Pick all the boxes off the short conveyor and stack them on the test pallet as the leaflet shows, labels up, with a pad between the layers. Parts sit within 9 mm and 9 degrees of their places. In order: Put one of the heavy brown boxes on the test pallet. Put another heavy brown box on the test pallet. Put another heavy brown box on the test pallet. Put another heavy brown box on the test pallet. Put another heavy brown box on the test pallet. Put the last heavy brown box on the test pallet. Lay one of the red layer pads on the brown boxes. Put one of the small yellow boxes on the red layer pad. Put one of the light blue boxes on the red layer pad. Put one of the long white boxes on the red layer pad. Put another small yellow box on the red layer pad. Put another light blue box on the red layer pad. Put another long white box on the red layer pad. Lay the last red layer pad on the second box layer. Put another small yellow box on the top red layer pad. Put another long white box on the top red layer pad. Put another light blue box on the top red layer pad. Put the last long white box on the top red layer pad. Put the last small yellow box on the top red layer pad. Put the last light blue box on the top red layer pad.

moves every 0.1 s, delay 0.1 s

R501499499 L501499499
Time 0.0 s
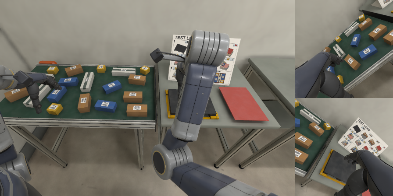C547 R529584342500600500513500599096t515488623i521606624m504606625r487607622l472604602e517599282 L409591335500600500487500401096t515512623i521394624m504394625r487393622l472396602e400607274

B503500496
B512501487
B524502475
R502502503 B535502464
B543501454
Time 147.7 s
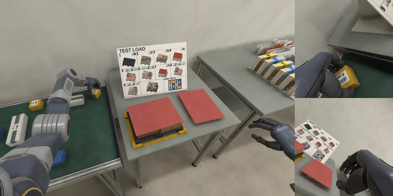C547 R601616314478571567478429567023t515528625i521565626m504565625r488566621l472567610e562632229 L418651404500600500469500405049t516486625i521421626m504421625r487422621l472423609e424595305

Lt500484498i500510499m500507499
Lt500485498i500509499m500506499
Lt499486498i500508499r500502500
Lt499488498i500507499m500504499r500501500
L500496499t499491499i500506500
L500492499t499491499i500505500
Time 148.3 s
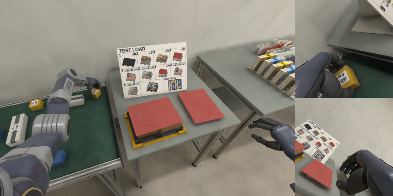C547 R601616314478571567478429567023t515528625i521565626m504565625r488566621l472567610e562632229 L418650404500600500469500405049t515486624i521422625m504422625r487422621l472426609e424595305

L500484499m500503500
L500477498t499491499
L503468496500499500500t499492499i500504499
L508461490500498500500
L517463482500495500500
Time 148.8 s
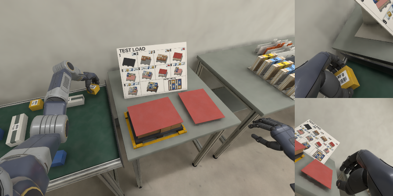C547 R601616314478571567478429567023t515528625i521565626m504565625r488566621l472567610e562632229 L419639403500600500470500405050t514487624i521422625m504422626r487422621l472426609e422596304

L526473472499492500500t500491499
L533482465499491500500t500489499i500505500
L535487462499491500500m500504499e507529478
L536490462499490500500
L536492463499490500500
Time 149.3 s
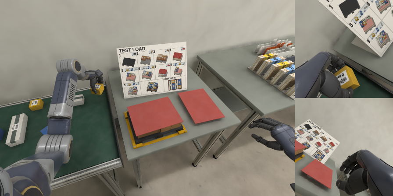C547 R601615314478571567478429567023t515528625i521565626m504565625r488566621l472567610e562632229 L434626387500600500485500401049t514487624i521422626m504422626r487422621l472426609e424609294

L539493464499491500500t500491499m500503499
L541495466499491500500i500504499
L542495469499491500500
L544496473499491500500
L546497476500492500500t501489499i500505500
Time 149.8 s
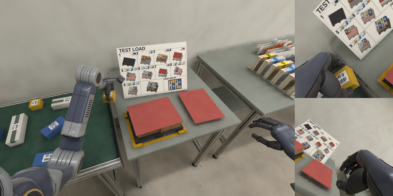C547 R601615314478571567478429567023t515528625i521565626m504565625r488566621l472567610e563632230 L455622369499600500503500400050t514487624i521422625m504422625r487422621l472426609e432619286

L548497479500492500500t501488499m500504500
L550497480499493500500i500506500e518497507
L550498481499493500500t500489499m500504499
L548500481500493500500t500490499i500505499
L545501482500494499500t500492499
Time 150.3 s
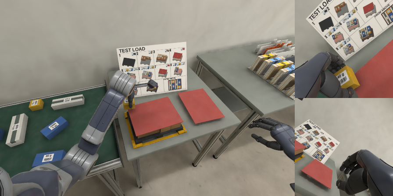C547 R601616314478571567478429567023t515528625i521565626m504565625r488566621l472567610e562632229 L484622357499600500519500402049t515486624i521422626m504422625r487422621l472426609e445619288

L540500484500494499500i500504499m500503499
L535501487500495500500
L528505490500496500500t500489499i500505500
L518509493t500488499m500504500
L510510495500499500500t500487499i500506500
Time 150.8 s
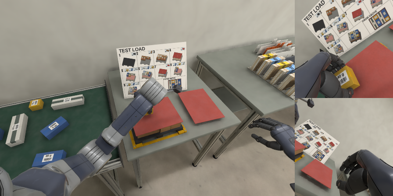C547 R601616314478571567478429567023t515528625i521565626m504565625r488566621l472567610e562632229 L501624351500600500527500404049t515486624i521422626m504422625r487422621l472426609e454618290

L504508497t500488499i500506499
L500505498t500490499m500504499
L499502499t500492499i500505499
Lt499493499i500504499m500503499
Li500503500
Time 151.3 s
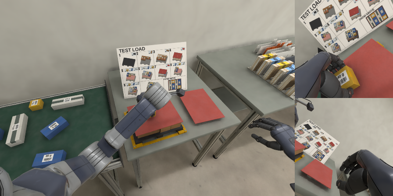C547 R601616314478571567478429567023t515528625i521565626m504565625r488566621l472567610e562632229 L503627351499600500528500404049t515487624i521422625m504422625r487422621l472426609e455618289

Lt500491499
Lt500488499i500505500m500503499
Lm500504499
hold
L498500499t500490499
hold
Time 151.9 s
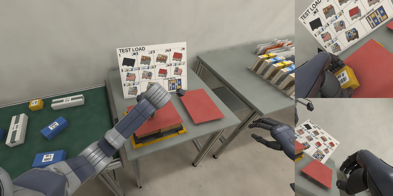C547 R601616314478571567478429567023t515528625i521565626m504565625r488566621l472567610e562632229 L502627351499600500527500404049t514486624i521422626m504422625r487422621l472426609e454618289

Lt500491499
Li500505499
Lm500503499
L500502499500499500500i500504500
L500505498500498500500
L500506498t500489499i500505500m500504500
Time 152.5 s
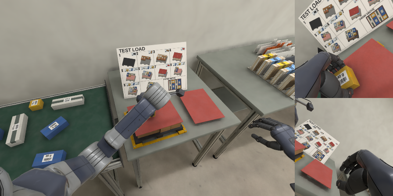C547 R601616314478571567478429567023t515528625i521565626m504565625r488566621l472567610e562632229 L502628351499600500528500404050t514487624i521422625m504422625r487422621l472426609e454619288

L500506499i500506499e497501500
L499505499
L499503499t500490499i500505499
L499501499t500491499i500504499m500503499
Lt500492499
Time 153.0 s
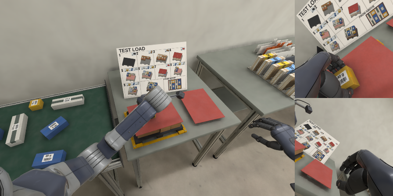C547 R601615314478571567478429567023t515528625i521565626m504565625r488566621l472567610e562632230 L503630351499600500529500404049t514487624i521422625m504422626r487422621l472426609e454619288

Li500504500
Lt501490499i500505500
Lt500492500i500504500r500501500
Lt500497500i500501500m500501500r500501500
Lt500501500i500499500m500499500r500499500l500499500
Lt500502500i500498500m500498500r500497500l500497500
Lt500503500i500496500m500496500r500496500l500496500
Lt500504500i500495500m500495500r500495500l500495500
Lt500509500i500490500m500490500r500490500l500486500
Lt501507500r500491500
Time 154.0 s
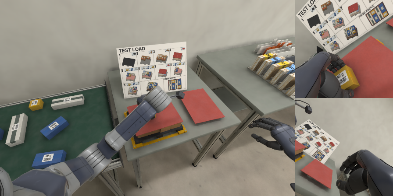C547 R601615314478571567478429567023t515528625i521565626m504565625r488566621l472567610e562632230 L503631351499600500529500404059t514491624i521417625m504417625r487417622l472421609e454619288

Ll501492499
Ll500496499
hold
hold
L499495499t500502500i500498500m500497500r500498500l500497499
L498489499
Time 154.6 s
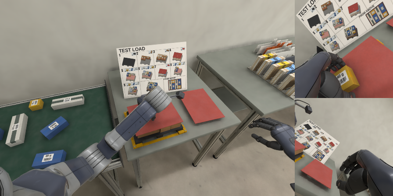C547 R601615314478571567478429567023t515528625i521565626m504565625r488566621l472567610e562632230 L503630351499600500529500404073t515498624i521410625m504410625r487409622l473408608e454619288

L497481498t500501500i500498500
L494475497
L481479491
L465486484
L455495479500501500500
